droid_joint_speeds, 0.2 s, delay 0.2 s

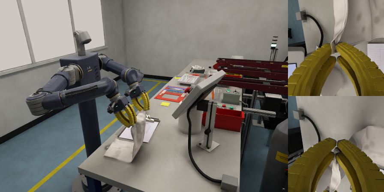R joints 84 73 -75 109 -138 89 109, 623 -496 1122, 55 -7 -83, -83 10 -55, 2. L joints 79 -19 -67 69 73 -103 13, 644 -324 1122, 52 -30 -80, -83 4 -56, 1. Camera 974 -1339 1661, -29 88 -38, 95 31 -3

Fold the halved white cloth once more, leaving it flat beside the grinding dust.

[-0.16, 0.10, 0.01, 0.06, 0.15, -0.21, -0.07, 1.00, -0.13, 0.02, -0.06, 0.19, 0.03, -0.14, 0.35, 1.00]
